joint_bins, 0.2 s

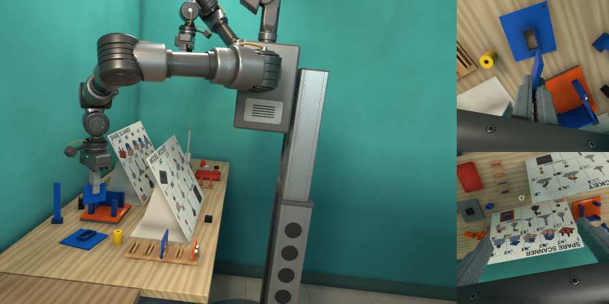R joints 136 27 -88 128 -81 46 -165, 354 -157 543, 0 0 -100, 0 100 0, 110. L joints 90 31 -117 92 -63 0 20, 535 263 152, 0 0 -100, 75 -66 0, 4. Torso joints 851. Base. Camera 120 1257 546, 2 -97 -23, -99 -4 10

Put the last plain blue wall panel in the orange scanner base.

128 128 128 128 128 128 128 255 129 118 126 122 129 131 105 0 128 128 128 128
